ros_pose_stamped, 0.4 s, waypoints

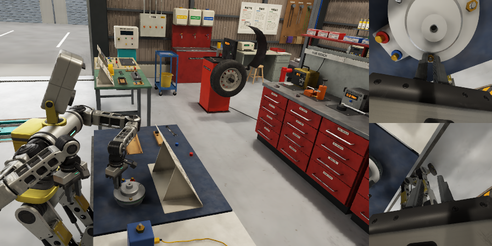R 263 -332 231, 0 0 -100, -35 -94 0, 29. L 336 -51 70, 0 0 -100, -35 -94 0, 12. Base. Camera 657 -1073 886, -2 91 -41, 100 5 6
right_pose: {position: {x: 0.2632, y: -0.3323, z: 0.2312}, orientation: {x: 0.985, y: -0.175, z: 0.000, w: 0.001}}
right_gripper: {position: 0.0295}
left_pose: {position: {x: 0.3361, y: -0.0515, z: 0.0701}, orientation: {x: -0.984, y: 0.176, z: 0.000, w: 0.002}}
left_gripper: {position: 0.0124}
base: {forward: 0.0000, left: 0.0000, turn_left: 0.000}

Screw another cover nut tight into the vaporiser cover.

right_pose: {position: {x: 0.2632, y: -0.3325, z: 0.2312}, orientation: {x: 0.985, y: -0.175, z: 0.000, w: 0.000}}
left_pose: {position: {x: 0.3360, y: -0.0516, z: 0.0700}, orientation: {x: -0.935, y: 0.353, z: 0.000, w: 0.002}}
left_gripper: {position: 0.0286}
base: {forward: -0.0001, left: 0.0000, turn_left: 0.000}
